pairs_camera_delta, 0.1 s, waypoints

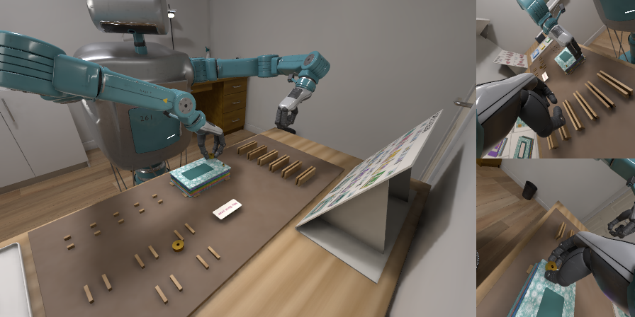R -92 -15 733, -4 86 51, 77 -30 56, 17, tips 15 30 124, 24 62 125, 6 61 125. L 160 -102 739, -3 86 51, 70 -35 63, 2, tips 18 -35 106, 18 -59 108, 6 -44 74. Base. Camera 1230, 4 -86 -52

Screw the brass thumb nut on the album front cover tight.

R: position x=+0 y=+0 z=-1 rotation rx=-0.5 ry=+19.2 rz=+11.4 grip=-14 thumb thumb_x=+1 thumb_y=+9 thumb_z=-2 index index_x=-1 index_y=-5 index_z=-1 middle middle_x=+0 middle_y=-4 middle_z=-1 | L: position x=+1 y=+0 z=+0 rotation rx=+0.1 ry=+0.3 rz=+0.3 grip=-1 thumb thumb_x=+0 thumb_y=+0 thumb_z=+0 index index_x=+0 index_y=+0 index_z=+0 middle middle_x=-1 middle_y=+0 middle_z=+0 | base forward=+0 left=+0 turn_left=+0.0
